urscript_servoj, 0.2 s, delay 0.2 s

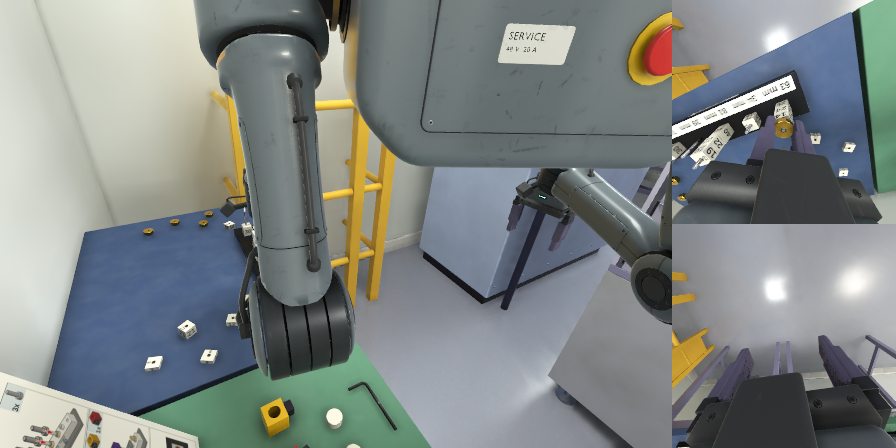R joints -20 8 5 125 32 -108 27, 300 -341 136, 0 0 -100, -87 -50 0, 94. L joints -31 -7 10 129 -9 -98 -103, 251 275 104, 0 0 -100, -99 16 0, 26. Torso joints 607. Base. Camera -340 197 538, 86 -8 -50, -7 -100 3
servoj([-0.3437, 0.1450, 0.0901, 2.1791, 0.5592, -1.8904, 0.4750]) # right
rq_move(0) # right
servoj([-0.5325, -0.1299, 0.1793, 2.2543, -0.1581, -1.7076, -1.7993]) # left
rq_move(185) # left
set_torso([0.607])
set_base([0.000, 0.000, 0.0000])

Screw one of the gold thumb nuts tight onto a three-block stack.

servoj([-0.3431, 0.1468, 0.0898, 2.1817, 0.5587, -1.8940, 0.4767]) # right
servoj([-0.5172, -0.1895, 0.2409, 2.2557, -0.2998, -1.7126, -2.2840]) # left
rq_move(255) # left
set_torso([0.606])
